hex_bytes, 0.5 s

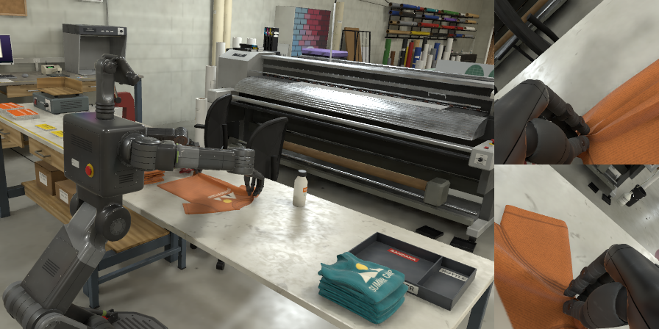R 63 743 1865, 0 100 -1, 69 0 72, 0, tips 16 38 125, 21 53 126, 2 50 127, -13 47 122, -28 49 109. L -206 744 2121, -1 100 -1, -68 -1 -73, 0, tips 15 -39 124, 22 -52 126, 4 -49 125, -13 -47 122, -28 -49 109. Base. Camera 778, 2 31 95, 100 -6 0

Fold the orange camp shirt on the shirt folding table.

8047FB688800800800FF880080080080080080080080080080080080080080080080E80267A800800800FFF800800800800800800800800800800800800800800800800800800
